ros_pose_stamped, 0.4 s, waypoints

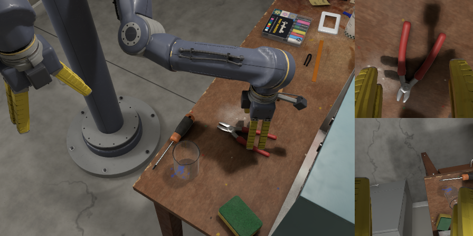R 629 0 300, 0 0 -100, -44 90 0, 110. L 647 463 57, 0 0 -100, 95 -32 0, 94. Camera 1083 165 819, -57 11 -82, 25 97 -4
right_pose: {position: {x: 0.6293, y: -0.0003, z: 0.3004}, orientation: {x: -0.225, y: 0.974, z: 0.000, w: 0.000}}
right_gripper: {position: 0.1101}
left_pose: {position: {x: 0.6471, y: 0.4635, z: 0.0572}, orientation: {x: 0.811, y: 0.584, z: 0.002, w: 0.001}}
left_gripper: {position: 0.0943}

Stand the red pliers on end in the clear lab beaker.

right_pose: {position: {x: 0.6293, y: -0.0004, z: 0.3003}, orientation: {x: -0.225, y: 0.974, z: 0.000, w: 0.000}}
left_pose: {position: {x: 0.6613, y: 0.4797, z: 0.0496}, orientation: {x: 0.883, y: 0.470, z: 0.001, w: 0.000}}
left_gripper: {position: 0.1044}
